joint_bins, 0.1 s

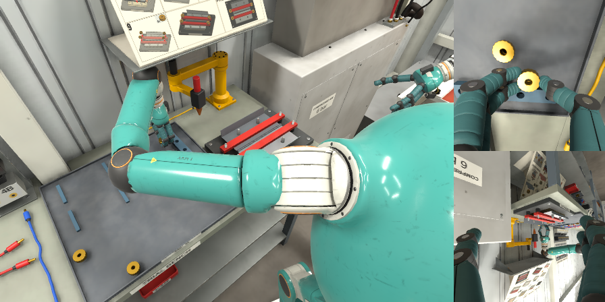R joints 13 59 27 119 110 -80 -138, 398 -284 151, 26 79 -56, -95 31 0, 126, tips 0 -75 146, 12 74 147, -12 74 147. L joints 57 73 -25 84 -103 97 40, 518 449 46, -1 -1 -100, 92 38 -1, 21, tips 0 20 145, 12 -18 147, -12 -18 146. Torso joints 413. Base. Camera -146 431 683, 64 -20 -74, -29 -96 0

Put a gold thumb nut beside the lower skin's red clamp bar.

128 128 128 128 128 128 128 255 128 128 128 128 128 128 128 128 128 122 132 131 138 132 127 137 12 128 128 128 128 128 128 128 128 128 128 128 128 128
